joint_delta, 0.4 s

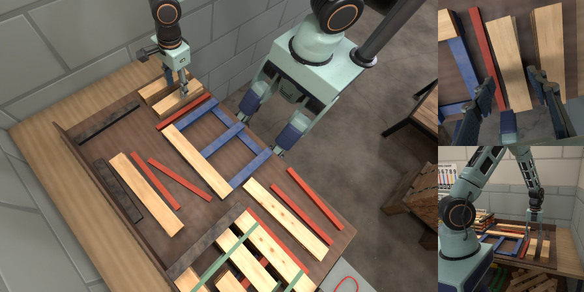R joints 37 32 7 113 -5 37 -28, 415 -229 925, 0 1 -100, 3 -100 -1, 59. Torso joints 404. Base. Camera 686 197 1535, -34 -25 -91, -73 68 8

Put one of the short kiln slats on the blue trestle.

R497529494500495470502500 B500500500
